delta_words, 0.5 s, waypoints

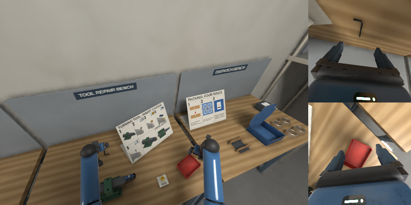R 285 746 396, 1 95 30, 95 8 -31, 94. L -376 744 448, -20 79 57, -93 3 -36, 94. Base. Camera 860, 0 62 79, 100 0 0

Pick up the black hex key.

R down 1 away 1 tipaway 0 L left 16 down 65 away 55 tipnear 31 tipright 11 close 64 B500500500
